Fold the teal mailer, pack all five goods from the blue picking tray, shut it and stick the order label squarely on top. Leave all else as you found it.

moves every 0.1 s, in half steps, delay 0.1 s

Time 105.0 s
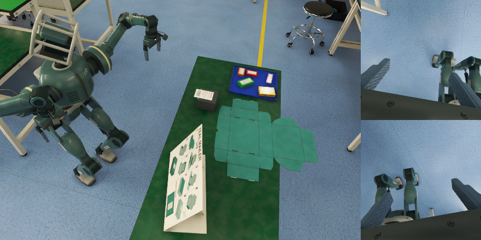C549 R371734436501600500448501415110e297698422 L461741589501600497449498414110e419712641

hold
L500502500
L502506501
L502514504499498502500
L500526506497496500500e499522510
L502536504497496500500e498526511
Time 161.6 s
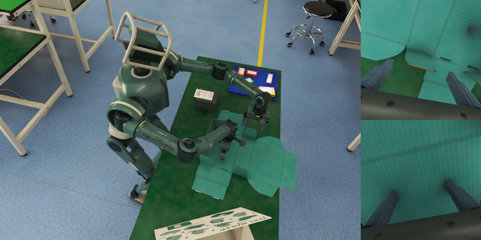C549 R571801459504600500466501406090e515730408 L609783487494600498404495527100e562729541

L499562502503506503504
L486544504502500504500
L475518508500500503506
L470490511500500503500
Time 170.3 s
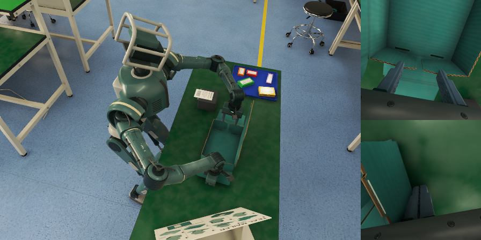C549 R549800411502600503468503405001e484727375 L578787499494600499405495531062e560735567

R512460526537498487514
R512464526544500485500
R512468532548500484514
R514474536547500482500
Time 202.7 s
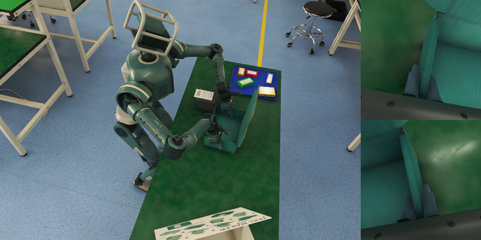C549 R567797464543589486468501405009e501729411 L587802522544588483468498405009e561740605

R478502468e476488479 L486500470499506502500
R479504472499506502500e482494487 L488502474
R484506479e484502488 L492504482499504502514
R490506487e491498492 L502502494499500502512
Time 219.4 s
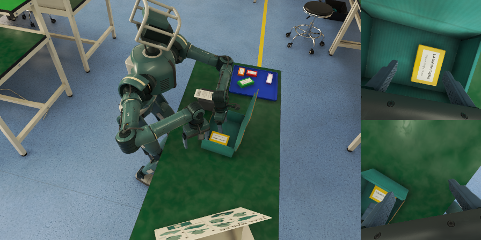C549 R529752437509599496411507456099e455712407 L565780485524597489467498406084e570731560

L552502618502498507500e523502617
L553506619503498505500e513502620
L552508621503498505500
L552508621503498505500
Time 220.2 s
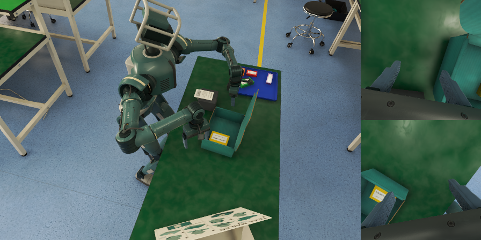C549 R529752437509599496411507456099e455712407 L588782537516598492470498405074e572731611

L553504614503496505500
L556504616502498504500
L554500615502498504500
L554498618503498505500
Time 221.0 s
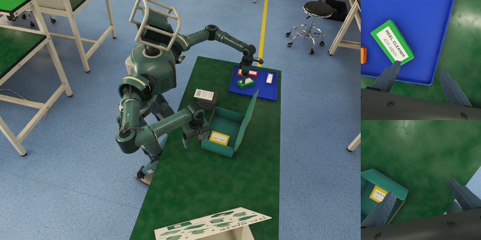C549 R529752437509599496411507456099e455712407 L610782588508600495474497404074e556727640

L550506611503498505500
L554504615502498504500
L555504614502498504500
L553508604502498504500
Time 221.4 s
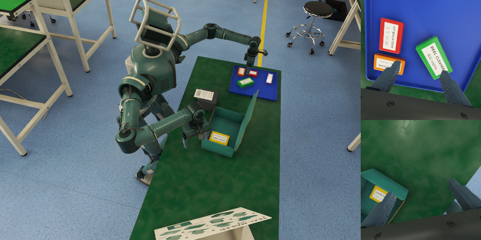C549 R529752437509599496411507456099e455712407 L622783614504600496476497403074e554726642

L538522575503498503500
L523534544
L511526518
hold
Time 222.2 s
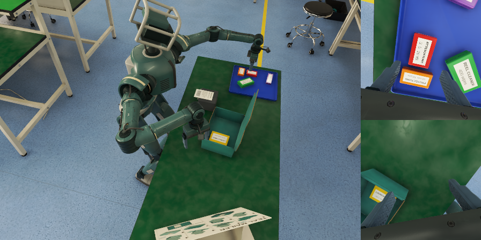C549 R529752437509599496411507456099e455712407 L629789628502600498477498403074e558728637

L510506498
L525518495500502500500
L528532495
L515548497
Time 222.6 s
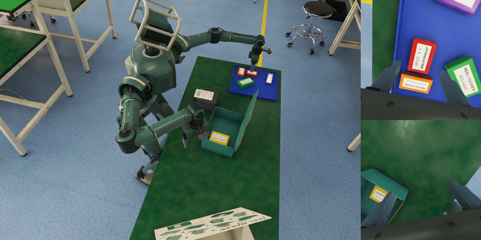C549 R529752437509599496411507456099e455712407 L632792628502600498476498403074e560729634

L504552501
L502546501
L502530501500500500471
L500512500
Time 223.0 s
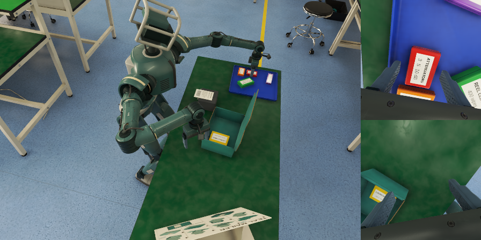C549 R529752437509599496411507456099e455712407 L634802628502600498476498403074e563734629

hold
L500500500
hold
hold
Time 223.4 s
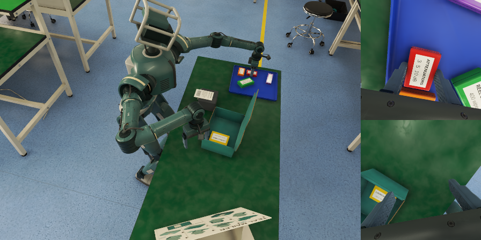C549 R529752437509599496411507456099e455712407 L634803628502600498476498403050e563734629

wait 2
L500498500
L500496500
L498480499
L495454493e490474518
L482442469
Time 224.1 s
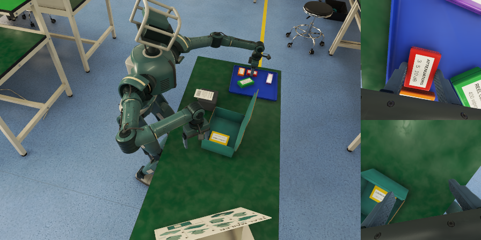C549 R529752437509599496411507456099e455712407 L633801627502600498476498403050e563734629

L465448430
L453458401500502500500
L445466389
L442476384499502502500
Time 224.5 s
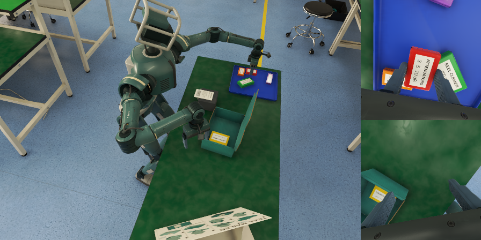C549 R529752437509599496411507456099e455712407 L627790614503600498475499403050e558729636

L440484380e505496494
L441486378499502502500e517496480
L444480375499504502500e525498468
L448476376
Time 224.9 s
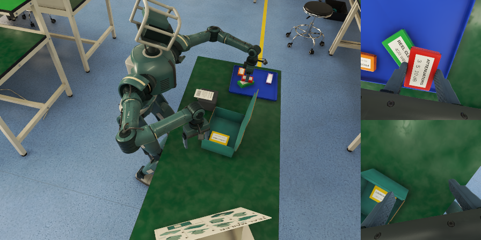C549 R529752437509599496411507456099e455712407 L614785588503600498474499403050e559728635

L450478378499502502500
L447486381
L443490380500502500500
L441492381500504500500e533500428
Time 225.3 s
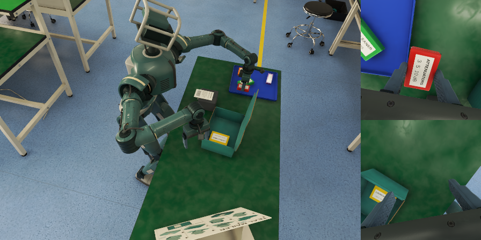C549 R529752437509599496411507456099e455712407 L602781561502600498472498404050e566729625

L440490380e532498417
L440490377499502502500e529498408
L439492374499502502500
L440496377500502500500
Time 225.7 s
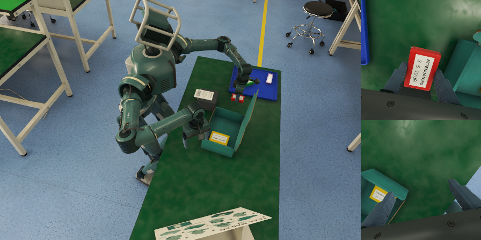C549 R529752437509599496411507456099e455712407 L589779534502600498470499405050e573729606

L440502383
L442506387498502499500
L443508388497504500500
L445506386e482500392
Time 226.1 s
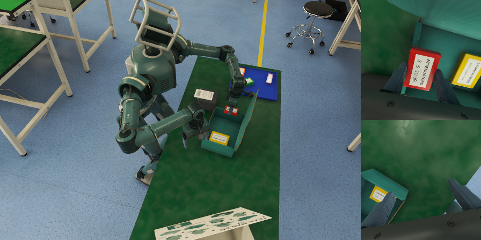C549 R529752437509599496411507456099e455712407 L576779508502600498469499405050e575730582

L443504385e473490387
L448502395498502499500
L461502416
L477500446
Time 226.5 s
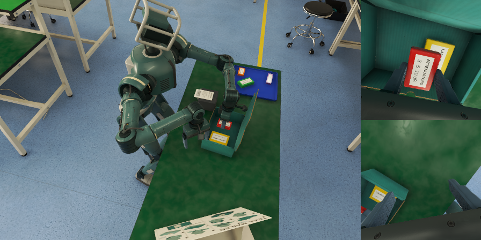C549 R529752437509599496411507456099e455712407 L564780484502600498467499405050e570729558

L493500478
hold
hold
hold
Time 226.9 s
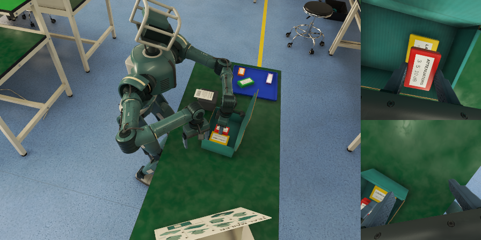C549 R529752437509599496411507456099e455712407 L561780477502600497467498406050e566729551

L499532502
L499564502
L499570502
L498560499500502500500
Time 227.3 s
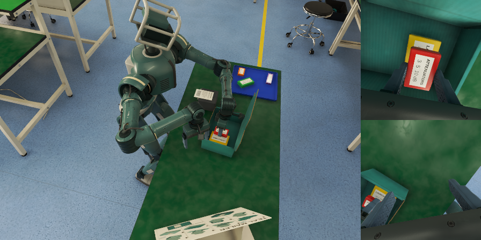C549 R529752437509599496411507456099e455712407 L561787477502600498467498406050e566733552

L498546499
L500532500500500500514
L500516500500500500510
L500508500
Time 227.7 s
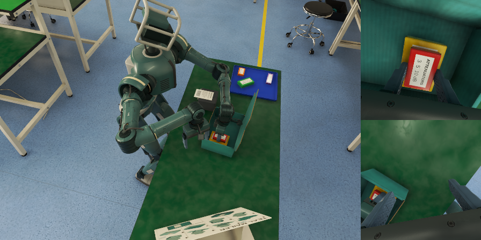C549 R529752437509599496411507456099e455712407 L561797477502600498466498406050e565738552

hold
hold
hold
hold
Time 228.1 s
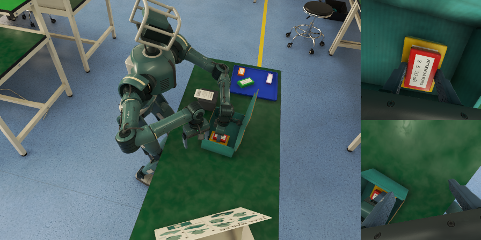C549 R529752437509599496411507456099e455712407 L561798477502600498466498406056e565738551

hold
hold
hold
L503492500
L502470501
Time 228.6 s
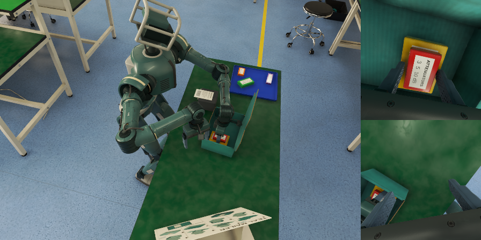C549 R529752437509599496411507456099e455712407 L561798477502600498466498406060e565739551

L500444500e507468501
L499430502e509460502
L502428513500498500523e512462510
L524446549500490500500e526476546
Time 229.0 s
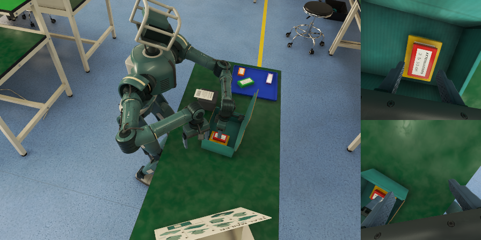C549 R529752437509599496411507456099e455712407 L561786477502600497466498406060e566733552

L547470590500482500500e538492585
L555492614502478501500e537504611
L553506619502476501500e529506617
L550512622502476501500e519506619
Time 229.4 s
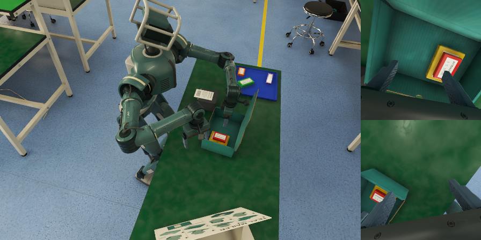C549 R529752437509599496411507456099e455711407 L570780496502600498479498402083e573730568

L552510624502476501500
L556504625500476500500
L562504627500476500500
L562506627502476501500
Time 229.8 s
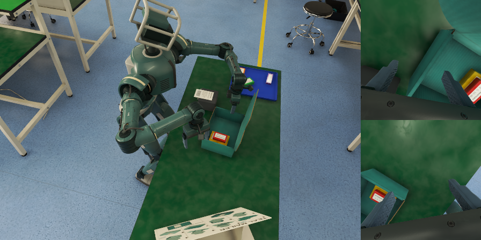C549 R529752437509599496411507456099e455712407 L582782523503600498498498400083e575731595

L560510623502476501500
L558508623500476500500e469488595
L556504625500476500500
L555506623503478500500
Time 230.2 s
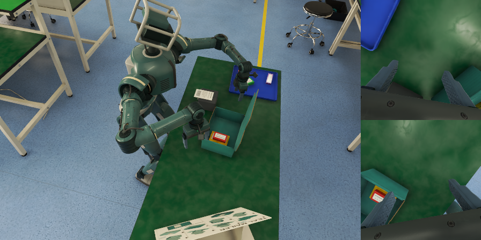C549 R529752437509599496411507456099e455712407 L596783550502600498516498401083e569731618

L555510623503478500500
L556506622500476500500
L556502622500476500500
L554504618501478498500
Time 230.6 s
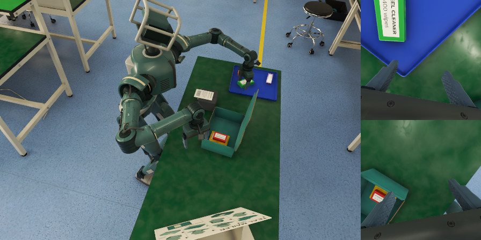C549 R529752437509599496411507456099e455712407 L608785577502600499533498406083e561729633

L550512611501478498500
L537526582500484500500e487498515
L522534548500490500500e496502505
L510524519e500502500
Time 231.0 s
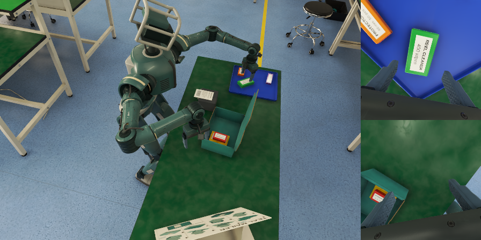C549 R529752437509599496411507456099e455712407 L618789597502600499546498411083e556729639

L503510505
hold
hold
hold
L504526498
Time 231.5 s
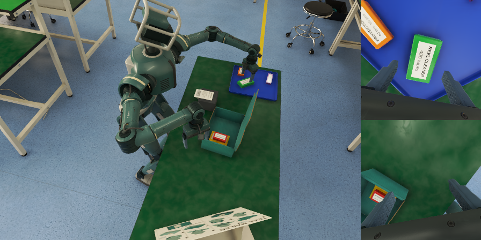C549 R529752437509599496411507456099e455712407 L619791599503600499547498412083e556729639

L508552497
L505558497
L502548501501500498471
L500528500
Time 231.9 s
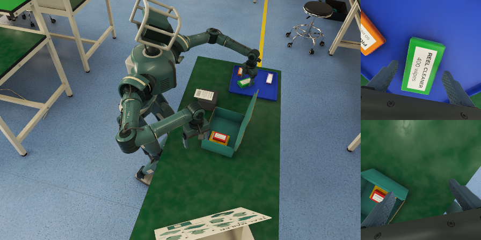C549 R529752437509599496411507456099e455712407 L620801598503600500547498412082e557732637

hold
hold
hold
hold
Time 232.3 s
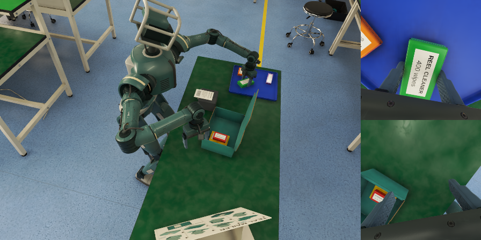C549 R529752437509599496411507456099e455712407 L620803598503600500547498412058e557733637

hold
L500498500500500500495
hold
L500496500
L501488498
L500464494500502500500
L494440482500504500500
L476436448500512500500
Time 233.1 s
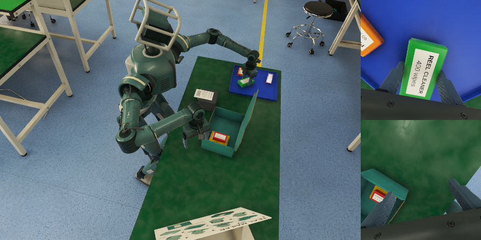C549 R529752437509599496411507456099e455712407 L620799598503600500547498412058e557732637

L456446410500522500500
L443456385500528503500e521488476
L438464378500528503500
L439470374500528500500
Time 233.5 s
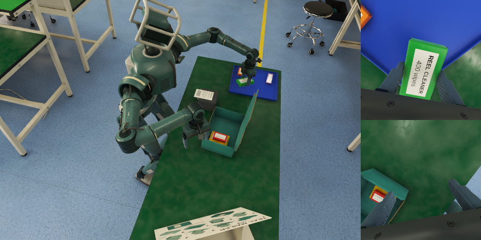C549 R529752437509599496411507456099e455712407 L611787581503600500533499406058e560729635

L442476374500528500500
L441476375499528502500
L440476377499530502500e537498423
L438482378500530500500e533496418
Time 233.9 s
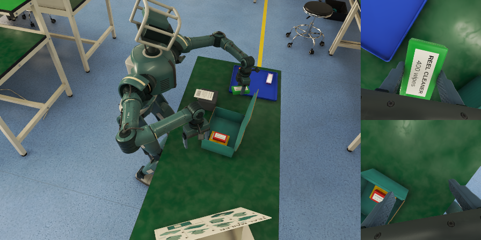C549 R529752437509599496411507456099e455712407 L597781554503600499512499401058e567730622

L440490377500528500500e531498405
L441494378499528502500e525502397
L441496378499528502500e517500394
L442498377498528499500
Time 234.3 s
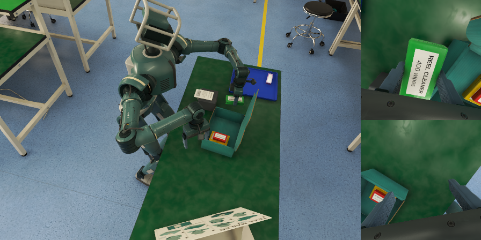C549 R529752437509599496411507456099e455712407 L584778528502600499490499401058e574729601

L446502382498526499500
L454504403499524502500
L466506429499518502500
L481504460
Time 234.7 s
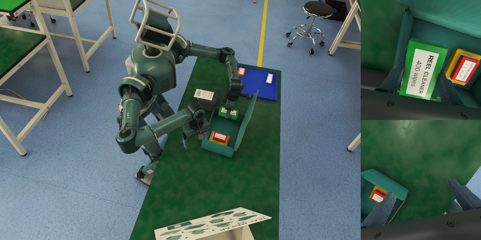C549 R529752437509599496411507456099e455712407 L572779503502600499470499405058e575730578

L495500488498502499500
hold
hold
L502526501
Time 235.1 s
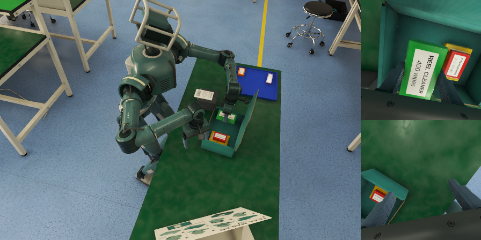C549 R529752437509599496411507456099e455712407 L570779499502600498466498406058e574730573

L502556501
L503576503
L502580501e495532503
L499568502
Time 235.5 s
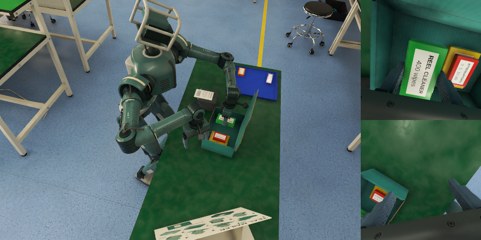C549 R529752437509599496411507456099e455712407 L570790499502600498467499406058e573735573

L497550500
L497538500
L497530503500500500514
L499516502500500500509
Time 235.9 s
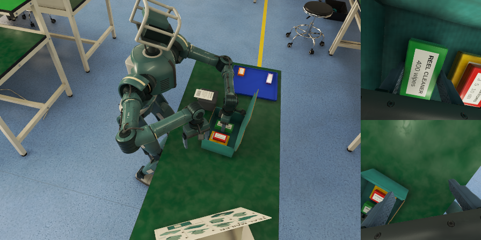C549 R529752437509599496411507456099e455712407 L570802499502600498467498406058e572741574

hold
L500500500
hold
L499498502
L499492502
L500468500
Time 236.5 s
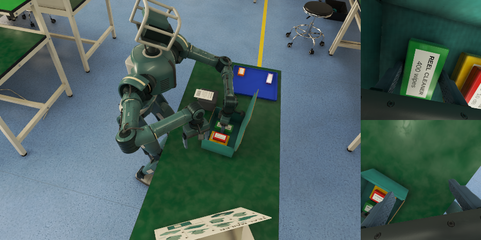C549 R529752437509599496411507456099e455712407 L570804499502600498467498406067e572742574

L501444498
L500432497
L500430503500502500500
L506428526500510500500e512458526
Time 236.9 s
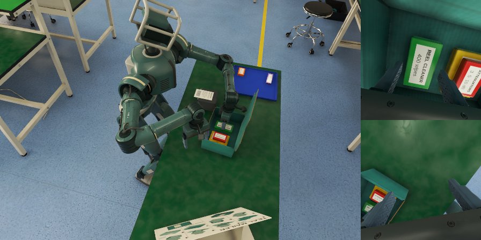C549 R529752437509599496411507456099e455712407 L570794499502600498467498406067e573737574

L517432557500518500505
L528458590500528500500
L536488615502536501500
L541504625502538501500
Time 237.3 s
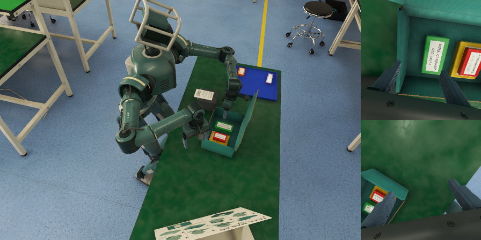C549 R529752437509599496411507456099e455712407 L573780511502600497454498411072e575730586

L545506626502540501500
L543504622502540501500e473492614
L540504619500540500500e467488603
L543504619500540500503e462490594
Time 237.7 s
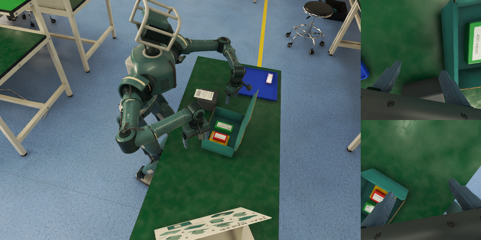C549 R529752437509599496411507456099e455712407 L583781540501600497430498429072e572730612

L544506617502540501500e457492587
L546506618501540498496e453490579
L546504624501540498500
L543502624500540500500
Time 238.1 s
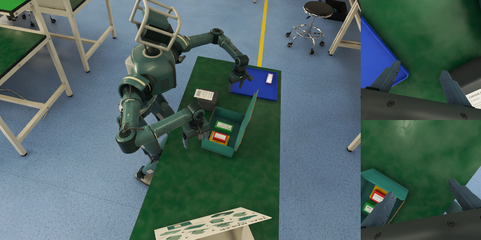C549 R529752437509599496411507456099e455712407 L593782567500600497412498453071e562728632

L540500622502540501500
L542502620503540500500
L545504623501540498500
L546504624500540500500
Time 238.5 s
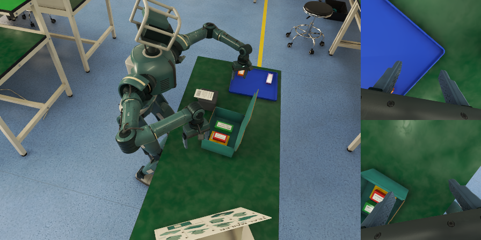C549 R529752437509599496411507456099e455712407 L603782595498600497402498482069e551726644

L548504623500540500500
L545506620501540498500
L537512613501538498500
L526526583501528498500
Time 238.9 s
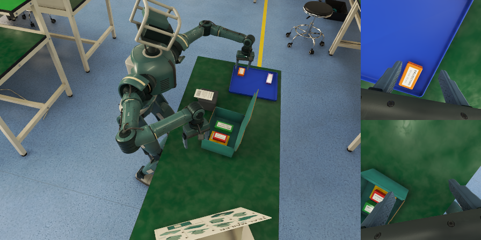C549 R529752437509599496411507456099e455712407 L614784623498600497401498512069e546725649

L516536548501516498500
L507526519
hold
hold
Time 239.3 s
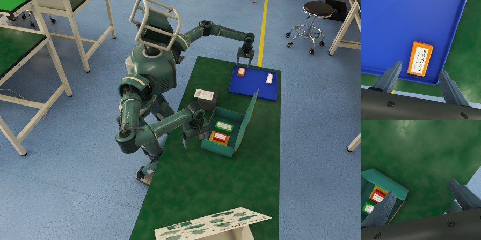C549 R529752437509599496411507456099e455712407 L619789636498600498403498525069e546726649

hold
hold
hold
L503532497
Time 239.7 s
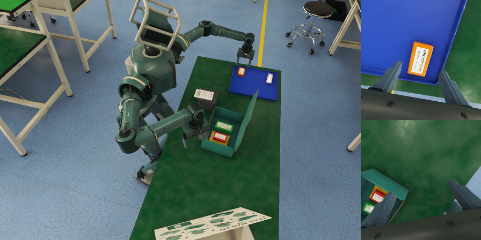C549 R529752437509599496411507456099e455712407 L619789635498600498403498525069e546726649

L504562495500502500500
L503568497e513508490
L497554500500500500471
L497530500
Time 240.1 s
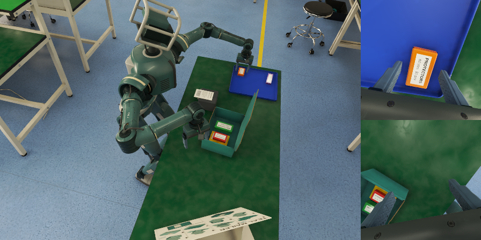C549 R529752437509599496411507456099e455712407 L619801635498600498403498526069e547728647

hold
hold
hold
hold
